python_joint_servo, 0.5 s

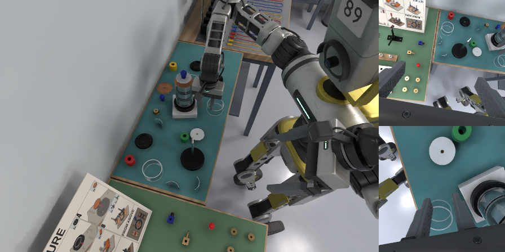R joints 111 64 -113 133 -87 78 3, 327 -222 129, 3 4 -100, 90 -44 1, 31. L joints 147 65 -85 128 -56 88 -139, 291 170 426, 50 -32 -80, -54 -84 0, 110. Torso joints 444. Base. Camera 511 325 867, -11 -53 -84, -98 21 -1
right.servo_j([1.934, 1.124, -1.975, 2.317, -1.517, 1.368, 0.048])
right.gripper.move(0.031)
left.servo_j([2.569, 1.138, -1.480, 2.240, -0.983, 1.528, -2.431])
left.gripper.move(0.110)
torso.move(0.444)
base.move(0.000, 0.000, 0.000)

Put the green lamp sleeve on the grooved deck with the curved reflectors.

right.servo_j([1.768, 1.079, -1.976, 2.240, -1.856, 0.941, 0.507])
right.gripper.move(0.054)
left.servo_j([2.567, 1.140, -1.481, 2.243, -0.984, 1.526, -2.431])
